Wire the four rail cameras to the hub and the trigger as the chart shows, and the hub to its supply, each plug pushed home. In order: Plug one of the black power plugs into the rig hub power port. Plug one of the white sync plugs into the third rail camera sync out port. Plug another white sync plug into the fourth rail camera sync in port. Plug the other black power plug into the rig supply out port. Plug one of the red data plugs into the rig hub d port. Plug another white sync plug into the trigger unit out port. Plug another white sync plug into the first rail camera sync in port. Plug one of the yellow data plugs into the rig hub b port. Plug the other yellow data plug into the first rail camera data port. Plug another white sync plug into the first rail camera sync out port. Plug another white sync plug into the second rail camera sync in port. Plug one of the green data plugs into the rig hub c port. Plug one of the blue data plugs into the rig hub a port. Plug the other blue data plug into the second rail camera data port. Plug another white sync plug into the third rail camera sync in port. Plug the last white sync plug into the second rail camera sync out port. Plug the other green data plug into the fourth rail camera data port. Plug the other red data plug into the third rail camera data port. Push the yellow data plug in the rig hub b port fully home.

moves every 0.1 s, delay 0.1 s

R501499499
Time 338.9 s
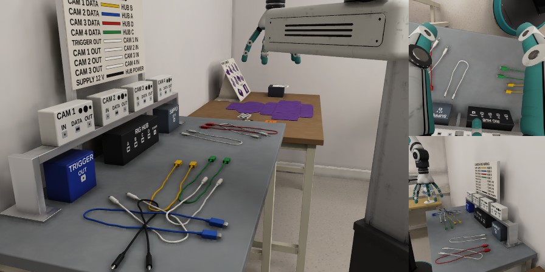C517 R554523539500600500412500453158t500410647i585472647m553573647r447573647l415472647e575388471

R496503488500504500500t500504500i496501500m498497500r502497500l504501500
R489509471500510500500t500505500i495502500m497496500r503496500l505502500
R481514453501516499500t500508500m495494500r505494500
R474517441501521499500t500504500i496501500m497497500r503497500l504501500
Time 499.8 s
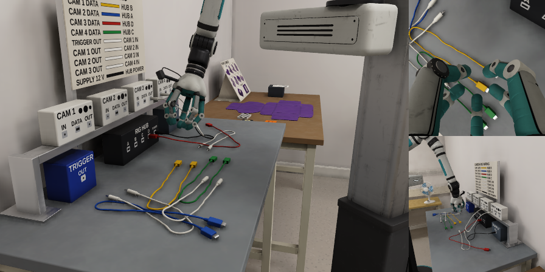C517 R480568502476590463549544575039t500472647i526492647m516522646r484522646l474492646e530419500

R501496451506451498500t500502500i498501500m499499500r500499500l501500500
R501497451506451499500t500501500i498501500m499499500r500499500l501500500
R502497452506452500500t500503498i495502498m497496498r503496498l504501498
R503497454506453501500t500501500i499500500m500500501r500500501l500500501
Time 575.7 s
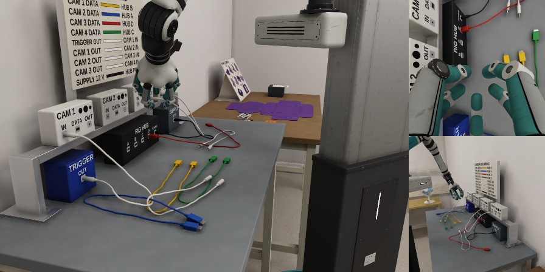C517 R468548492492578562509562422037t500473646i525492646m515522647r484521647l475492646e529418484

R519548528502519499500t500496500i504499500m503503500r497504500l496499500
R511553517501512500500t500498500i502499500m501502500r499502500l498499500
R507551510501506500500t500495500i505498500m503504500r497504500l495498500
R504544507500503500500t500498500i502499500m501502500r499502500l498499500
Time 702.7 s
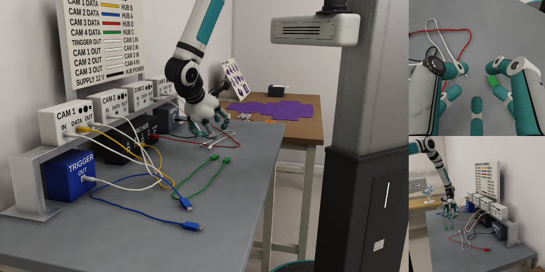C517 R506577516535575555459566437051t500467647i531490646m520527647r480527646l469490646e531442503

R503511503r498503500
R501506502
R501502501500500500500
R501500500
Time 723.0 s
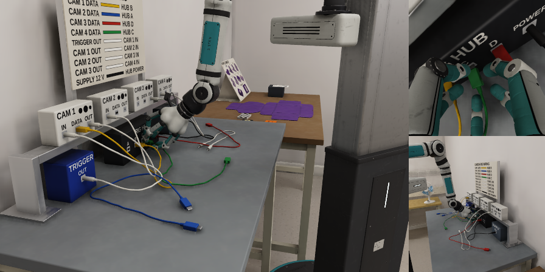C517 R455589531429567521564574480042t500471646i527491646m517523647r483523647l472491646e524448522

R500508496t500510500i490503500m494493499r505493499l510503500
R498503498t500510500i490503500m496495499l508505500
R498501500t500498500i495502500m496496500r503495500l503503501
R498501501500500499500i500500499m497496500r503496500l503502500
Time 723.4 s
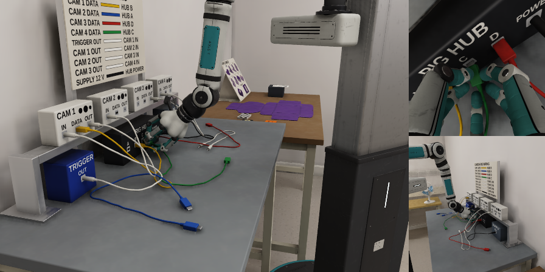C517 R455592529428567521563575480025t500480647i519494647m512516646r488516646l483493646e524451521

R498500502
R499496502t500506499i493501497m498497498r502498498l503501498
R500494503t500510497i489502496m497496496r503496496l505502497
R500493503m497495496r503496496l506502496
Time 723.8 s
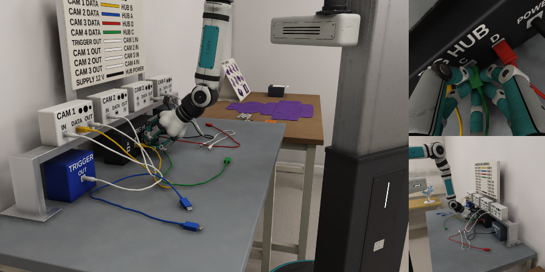C517 R454592530429567521564574480020t500478646i519495646m509513647r491513646l486495646e524451521

R500493503t500507497i490502496m498493496r503495497l508502495
R499493503i490502495m497492496r504494496l510502494
R497494503t500506497i487503493
R496495504
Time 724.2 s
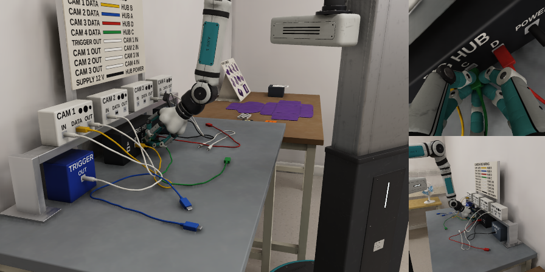C517 R454589531429567521564574480014t500485645i516496647m508513645r492512644l486496645e524448522

R495496504m497493496
R494496504
R493497504
R492497504m497493496
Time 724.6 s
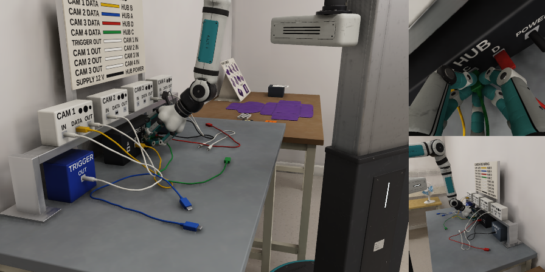C517 R453588532429568521565574480012t500487644i515498646m507512644r493512644l486498644e524448523

R492497504r503493496
R492497504
hold
R494497503
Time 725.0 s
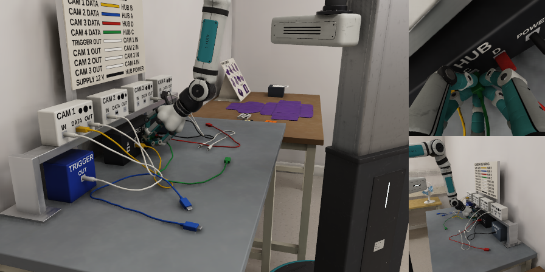C517 R453588532430568521565573480012t500488643i515500645m506513645r493514644l486500644e524448523

R497497502
R500497501t500501500i489500495r503492496l510500496
R502497501t500499501i493499497m499494498r501494498l507499498
R503497500t500495502i500497500m503499500r498499500l500497500
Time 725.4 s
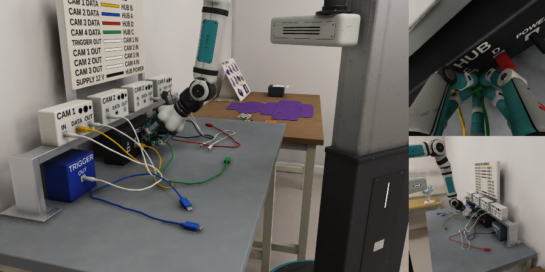C517 R453588532429568521565574480012t500488643i515499645m506513645r493513644l485500645e524448523

R504497500t500489503i507494502m507505502r494505502l493494502
R505497500t500493503i504495502m505503502r496503502l496495502
R505498499t500494501i506496501m506505501r495505501l494494501
Rt500495500i506497500m504505500r494506500l494496500
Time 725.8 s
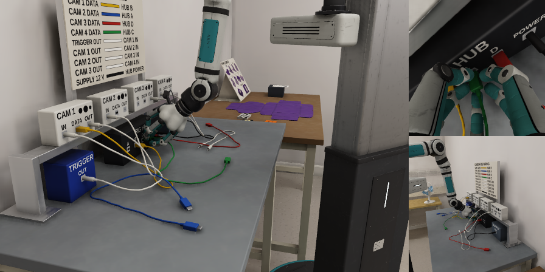C517 R454588532429567521564574480025t500479647i519494647m512516647r488517647l481495647e524447523

R502500499t500495500r496504500l495498500
Ri504499500r498502500
hold
hold
hold
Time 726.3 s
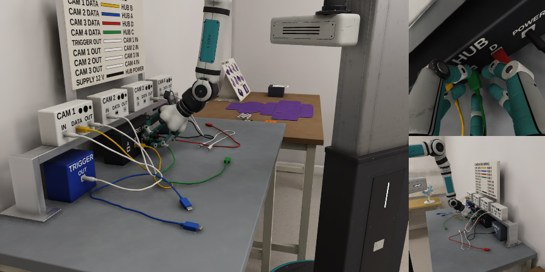C517 R455588531429567521564574480036t500474647i525492647m515521646r484521646l476492647e524447523

R503497498t500502500i498501500m499499500r501499500l502501500
R504495496t500505500i495502500m497496500r503496500l505502500
Rt500508500i492503500m495493500r505494500l508503500
R501498499t500506500i495501500m494492500r507492500l505502500
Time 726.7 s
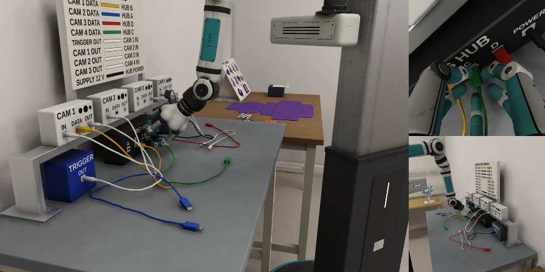C517 R456587530429567521564574480031t500477647i522493647m514519647r486519647l478493647e525446522

R500499501t500505500i495501500m497496500r503496500l506502500
R499500501t500505500i495501500m497496500r503496500l505501500
R498500503t500503498i495502497m498497497r502497497l505502497
R496500504t500504497i493503495m496494495r505494495l507502495
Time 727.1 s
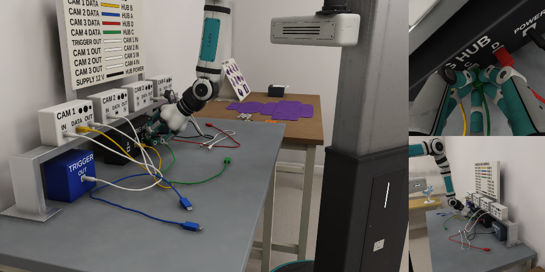C517 R455587530429567521564574480018t500484647i516495647m510514647r490514647l485495647e525446522

R493500505i495502496m496494496
R491500505m496495497r504495497
R490499504l502501499
R489498504l502501499
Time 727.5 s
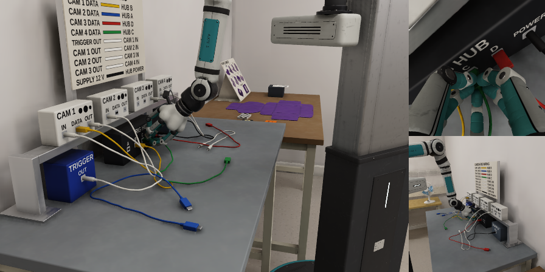C517 R454588532430568521565573480015t500487644i512496643m510513645r491513645l489496644e524447523

R490497504
R490497504
R491498503
R492498502i499500500
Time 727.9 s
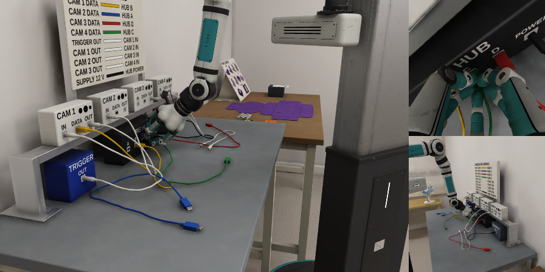C517 R454588532430568521565573480016t500487644i511497643m509514645r490515646l488497644e524447523

R495498501
R498498501
R500498501t500499501i501500501m498496498r502496498l500499500
R501498501t500495502i505498502m501500500r500499500l496499502
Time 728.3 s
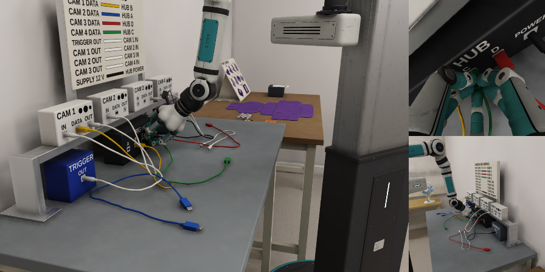C517 R454588532430568521565573480015t500487644i511496643m509514645r490514646l488496644e524447523

R502499500t500490502i511497503m504505501r496505501l490497503
R504499499t500495502i507498503m502503501r498502501l493498503
R505500499t500495501i507498501m504505501r496505501l492498501
R504499499t500495500i506498500m504505500r497505500l493498500
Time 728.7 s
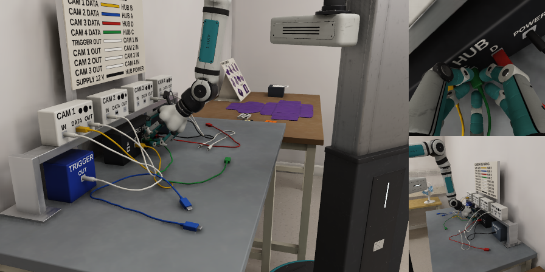C517 R455588532429567521564574480025t500479646i519494646m512517646r488516646l481494647e524447523

Rt500495500m503504500l495498500
hold
hold
R501499500
R502497500
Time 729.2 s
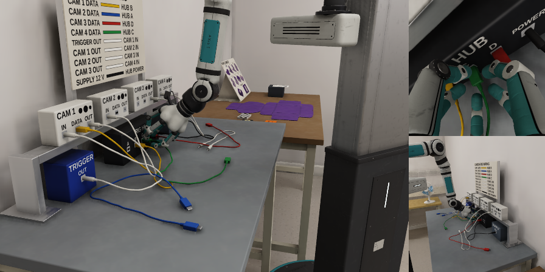C517 R455588531429567521564574480036t500474647i525492646m515521646r485521646l476492646e524447522

R505486499500501500500
R508474499500503500500t500498500i502499500m501502500r499501500l498500500
R513467499499509498500
R517465500499517497500r499501500
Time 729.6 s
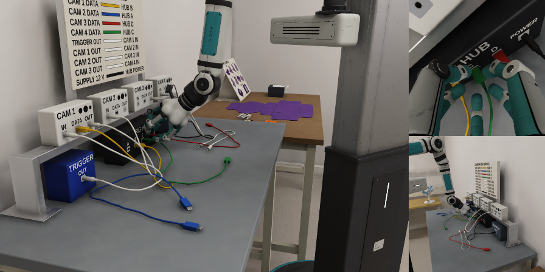C517 R457581531430568524564574478037t500473647i526492646m516521646r485521646l475492646e526442522

R519465500498522496500t500498500i502500500m501502500r498502500l497499500
R519467501498524496500l498499500
R519467502497525495500t500497500i503499500m502502500r498503500l497499500
R518467502497525495500
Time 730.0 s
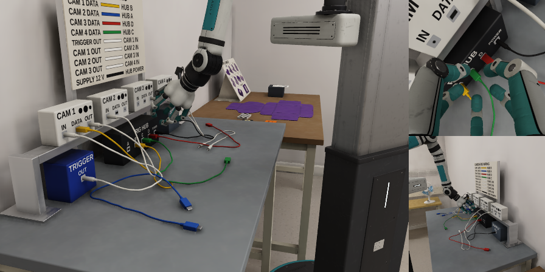C517 R465567532444572541557570456042t500471647i528491646m517523646r483523646l473491646e533427516

R518466502497526496500
R520465503496528496500
R522462505495531496500
R520465505495528497500
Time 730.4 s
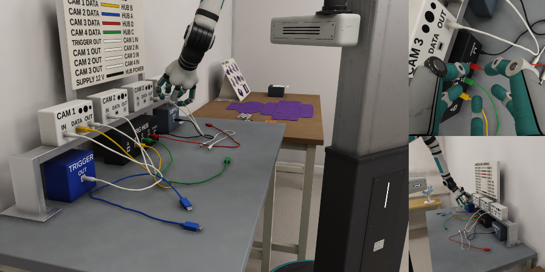C517 R474552533467577554538563433046t500469647i530490646m518525646r482525646l471491646e540415514

R515475503496521498500
R510485502498514498500
R507490501499508499500
R504494501499504499500
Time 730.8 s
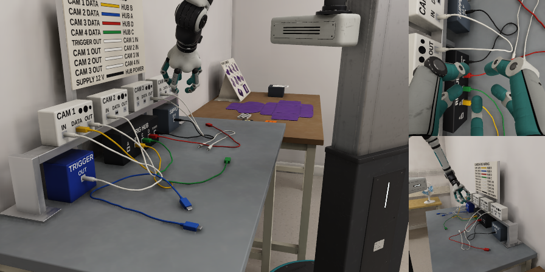C517 R480543534485581557520559422046t500469647i530490646m518525646r482525646l471491646e545408516

hold
R501499501500501500500
hold
hold
B499501500
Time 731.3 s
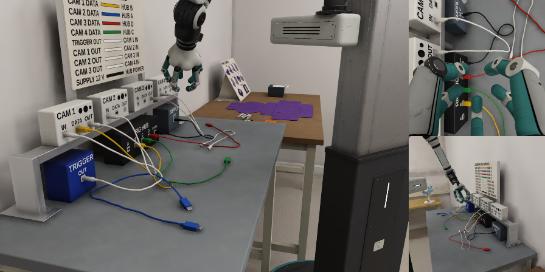C517 R480542535487581557518559421046t500469647i530490646m518525646r482525646l471491646e545408517

B496502500
B492505500
B488508500
B484511500
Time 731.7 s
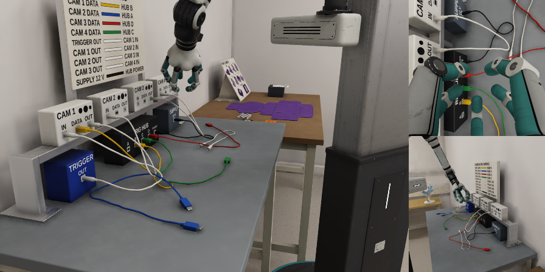C517 R480542532486581557518558421046t500469647i530490646m518525646r482525646l471491646e545408515

B480514500
B477516500
B473519500
B470521500
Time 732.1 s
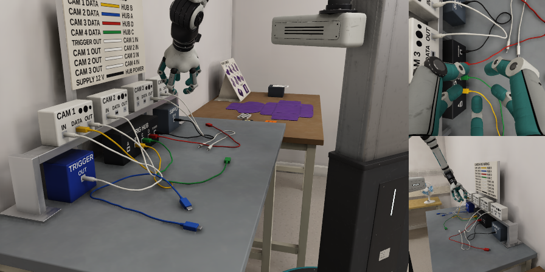C517 R479542521487581557518558421046t500469647i530490646m518525646r482525646l471491646e544408505

B467523500
B465524500
R502499500 B462526500
B460527501
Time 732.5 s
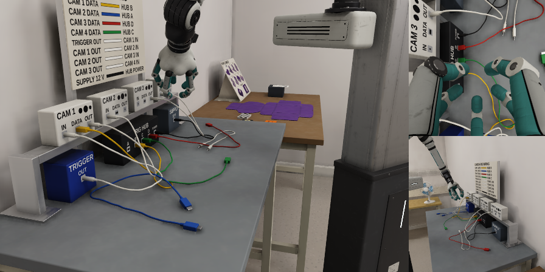C517 R477542504487581557518558421046t500469647i530490646m518525646r482525646l471491646e542408488

B459528501
B458529500
B456530500
B456530500
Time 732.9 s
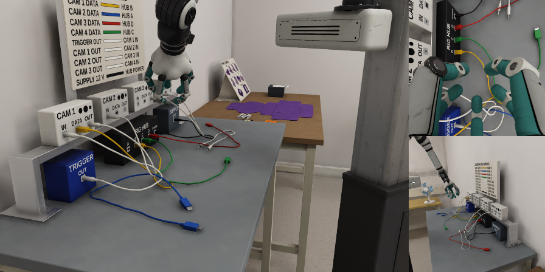C517 R474542482486581557518558421046t500469647i530490646m518525646r482525646l471491646e540408467

B456530500
B457530500
B458529500
R501499501 B459528500
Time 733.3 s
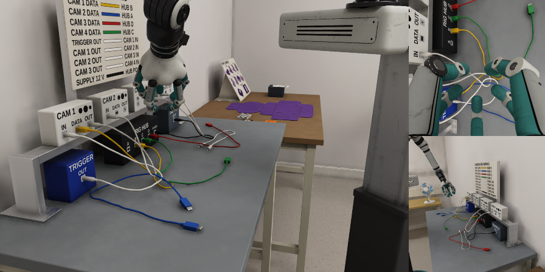C517 R472542459486581557518559421046t500469647i530490646m518525646r482525646l471491646e537408444

B460527500
B462526500
B465525501
B467523501
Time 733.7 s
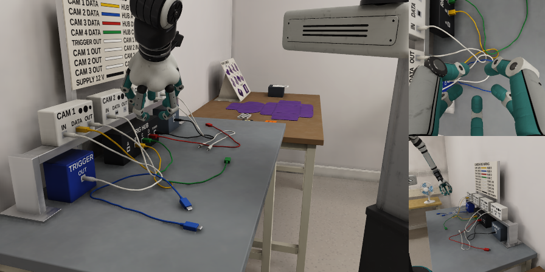C517 R470542439486581557518559421046t500469647i530490646m518525646r482525646l471491646e535408424

B470520500
B473518500
B477516500
B481513500
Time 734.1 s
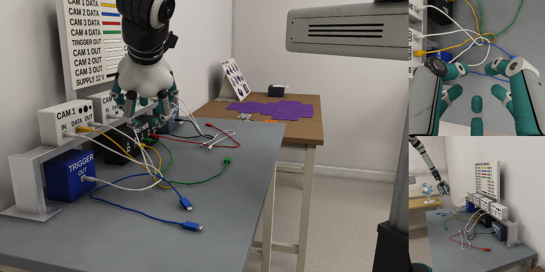C517 R468542423486581557518559421046t500469647i530490646m518525646r482525646l471491646e533407408

B485511500
B488508500
B492505500
hold
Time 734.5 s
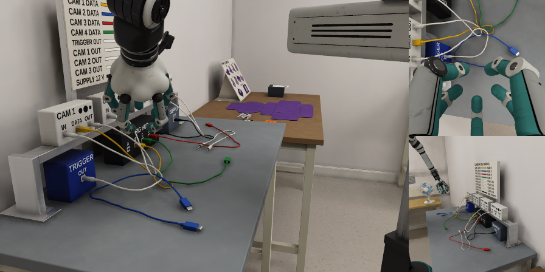C517 R467542416486581557518559421046t500469647i530490646m518525646r482525646l471491646e532407399

hold
hold
R504500506497512500500t500497500i503499500m502503500r498502500l497499500
R509500511494525500500t500498500i502500500m501502500r499501500l498499500
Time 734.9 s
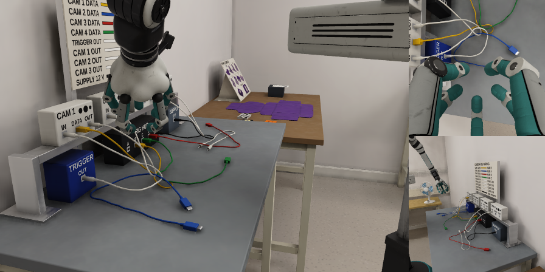C517 R467542416487581557517558420046t500469647i530490646m518525646r482525646l471491646e532407398

R513501516492535500500t500495500i504499500m503504500r497504500l495498500
R515501518490541501500t500498500i501500500m501502500r499502500l498499500
R517499517489545503500i501499500
R518498516490546504500t500501500i499500500m499499500r501499500l501500500
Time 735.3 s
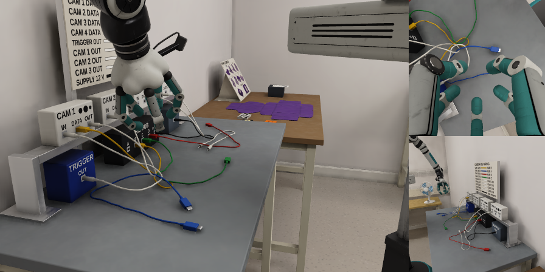C517 R473543422514588545471547417054t500465647i533490646m520528646r480528646l467489646e529409405

R517498514491545506500t500504499i496501499m498496499r502496499l504502499
R516499513492545507500t500501500i499500500m500499500r500499500l501501500
R515503511495545507500t500501500i499500500m500499500r500499500l501501500
R515509510497546505500t500504499i495502499m497496499r503496499l505502499
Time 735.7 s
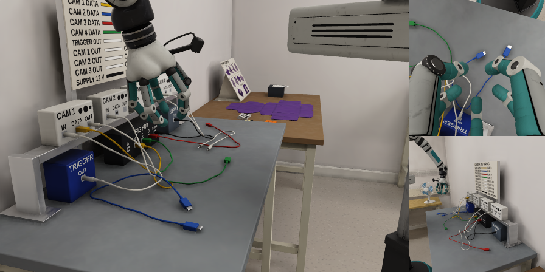C517 R480543428528594518419533451049t500467646i531490646m519526646r481526646l469490646e530406416

R514519511499546502500t500502500i499501500m499499500r501499500l502500500
R511527512499546499500t500499501i501500501m500501501r500501501l499499501
R509533513499546496500t500498501l497499501
R508536515498546495500t500497501i503499501m502503501r498503501
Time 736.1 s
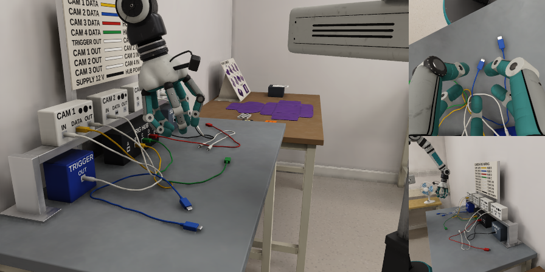C517 R485552432531595496406531514047t500468647i530490646m518525646r482525646l470490646e528409426

R509539515497546495500t500498500l498499500
R508541514497544496500t500499500m501501500r499501500
R507542509498534497500t500498500i503499500m502502500r499502500l497499500
R505540502499523499500t500499500i501500500m500501500r500501500l499500500
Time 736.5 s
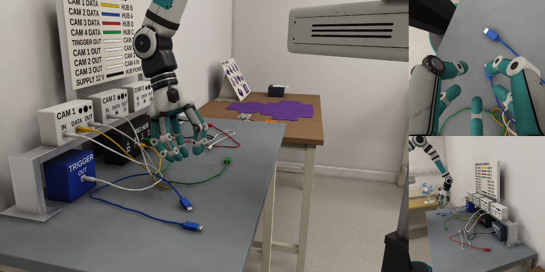C517 R488570437528592472437539567052t500466647i532490647m520527647r480527647l468489647e521422439

R504531497500513500500t500497500i503499500m502503500r498503500l497499500
R503520496500506501500
R502511496500502501500
R502506497500501501500
